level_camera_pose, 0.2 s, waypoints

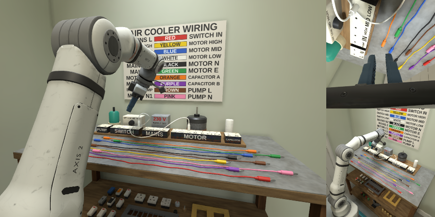R -148 95 715, -49 85 19, 10 27 -96, 17. Camera 248, 0 14 99, 100 0 0
R463524429451585519510527404017

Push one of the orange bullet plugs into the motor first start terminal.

R453529431442580517486511402017
